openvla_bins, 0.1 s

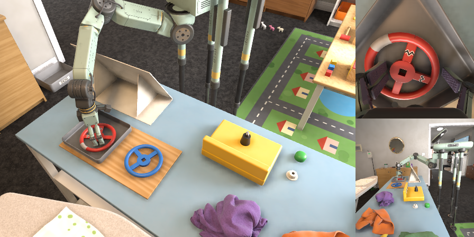R -342 60 1131, 2 67 74, -28 -70 65, 114. Base. Camera 890, -2 -67 -74

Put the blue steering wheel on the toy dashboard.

128 127 127 128 128 128 242 128 128 128
